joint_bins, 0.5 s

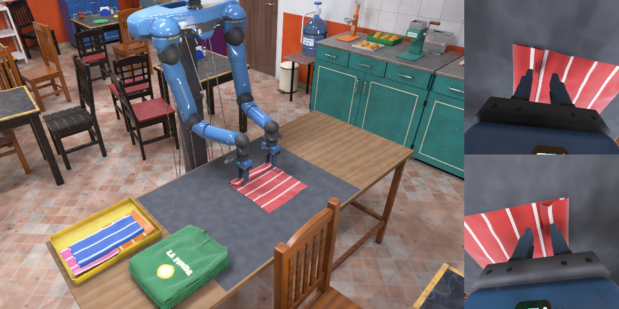R joints -13 12 82 0 -93 -77, 503 -120 854, 1 0 -100, -100 0 -1, 36. L joints -17 15 78 0 -93 -73, 509 81 854, 0 0 -100, 100 0 0, 36. Torso joints 776. Base. Camera 1590 -1090 1981, -64 53 -56, 66 75 -3

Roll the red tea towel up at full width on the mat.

123 105 165 125 126 133 97 122 103 168 125 125 134 98 128 128 128 128
